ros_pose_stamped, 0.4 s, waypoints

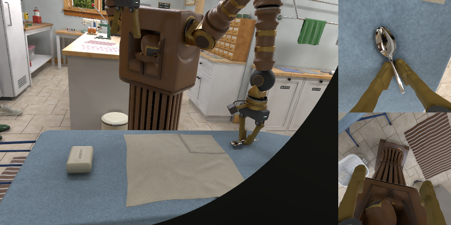R 298 23 1173, 0 -1 -100, 0 -100 1, 100. L 236 523 893, 0 0 -100, -44 -90 0, 5. Camera 973 629 1235, -81 -45 -37, -53 84 12
right_pose: {position: {x: 0.2982, y: 0.0228, z: 1.1734}, orientation: {x: 1.000, y: -0.001, z: 0.001, w: 0.003}}
right_gripper: {position: 0.1000}
left_pose: {position: {x: 0.2360, y: 0.5228, z: 0.8927}, orientation: {x: 0.974, y: -0.225, z: 0.000, w: 0.001}}
left_gripper: {position: 0.0048}

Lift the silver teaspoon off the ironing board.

right_pose: {position: {x: 0.2983, y: 0.0227, z: 1.1733}, orientation: {x: 1.000, y: -0.001, z: 0.000, w: 0.004}}
right_gripper: {position: 0.0600}
left_pose: {position: {x: 0.2352, y: 0.5223, z: 0.8931}, orientation: {x: 0.974, y: -0.226, z: 0.000, w: 0.001}}
left_gripper: {position: 0.0248}
